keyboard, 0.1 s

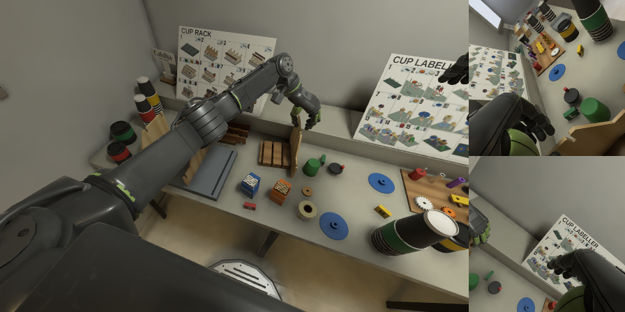R 381 173 266, 0 100 0, 34 0 94, 96, tips 15 -12 123, 21 106 124, 4 106 125, -13 107 122, -28 104 102. L 240 437 479, 11 99 7, -94 8 34, 21, tips 15 -29 124, 21 -65 125, 4 -65 125, -12 -65 122, -27 -67 109. Base. Head 20 52. Camera 606, 0 79 61, 100 0 0

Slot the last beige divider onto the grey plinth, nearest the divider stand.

L> a1
